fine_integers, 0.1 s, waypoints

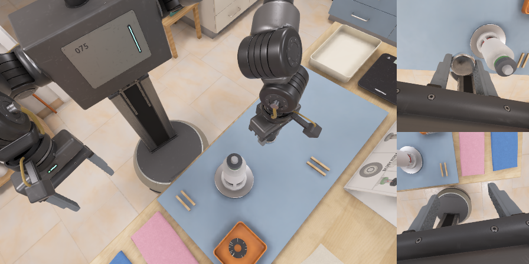R 486 -199 402, 25 7 -96, 26 -97 0, 80. L 577 210 259, 0 0 -100, 0 -100 0, 36. Base. Camera 736 -43 840, -44 17 -88, 57 81 -12
48565,-19852,40185,-30525,-4036,-4082,8002,57748,20993,25866,-31412,-17,-63,3587,0,0,0

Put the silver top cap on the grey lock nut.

48509,-19783,40219,-30520,-4037,-4081,8077,56870,15398,26091,-31399,-23,30,22,-47,0,-4
